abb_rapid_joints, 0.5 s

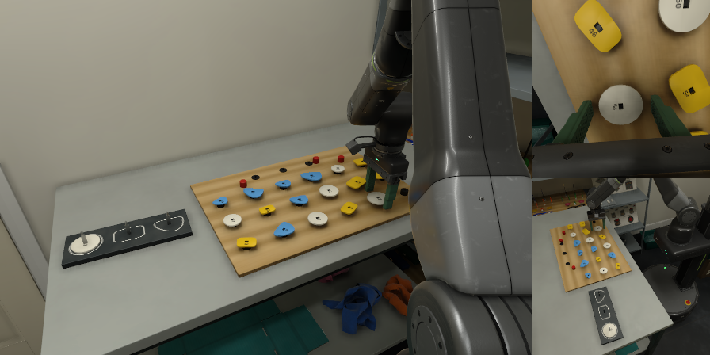R joints 23 50 83 0 47 -108, 521 -266 34, 0 0 -100, 100 -9 0, 71. Torso joints 447. Base. Camera -32 250 519, 80 -31 -52, -37 -93 -2
MoveAbsJ [23.0,50.1,83.0,0.2,46.8,-108.1], vmax, fine, tool0;
g_MoveTo 70.8;
Set_torso [446.6];
Set_base [0.0,0.0,0.0];

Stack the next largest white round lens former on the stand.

MoveAbsJ [23.0,49.6,82.9,0.3,47.5,-108.1], vmax, fine, tool0;
g_MoveTo 49.0;
